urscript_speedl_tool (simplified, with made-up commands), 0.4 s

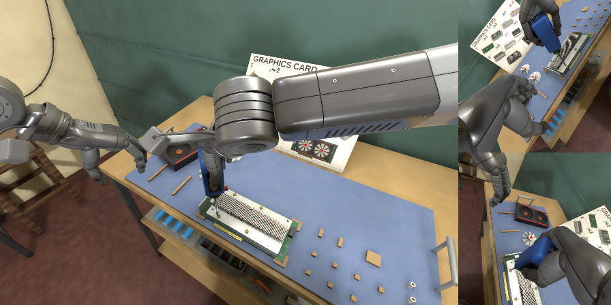R -41 325 289, -5 100 -2, -31 1 95, 36, tips 19 21 124, 20 72 125, 4 72 125, -12 63 121, -28 67 109. L -235 334 303, 0 100 0, -85 0 -53, 58, tips 15 -10 124, 21 -83 126, 4 -83 125, -12 -84 122, -27 -85 109. Base. Camera 516, -1 68 74, 100 2 0

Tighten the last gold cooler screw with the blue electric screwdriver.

right: speedl(in_tool([-0.004, -0.006, -0.032, 0.00, 0.00, 0.00]), a=5)
right: rq_move(199)
right: set_thumb([-0.006, -0.001, -0.001])
right: set_index([0.000, 0.000, 0.000])
right: set_middle([0.000, 0.000, 0.000])
right: set_ring([0.000, 0.005, 0.004])
right: set_little([0.000, 0.000, 0.000])
left: speedl(in_tool([0.000, 0.000, 0.000, 0.00, 0.00, 0.00]), a=5)
left: rq_move(101)
left: set_thumb([0.000, 0.000, 0.000])
left: set_index([0.000, 0.000, 0.000])
left: set_middle([0.000, 0.000, 0.000])
left: set_ring([0.000, 0.000, 0.000])
left: set_little([0.000, 0.000, 0.000])
set_base([0.000, 0.000, 0.000])
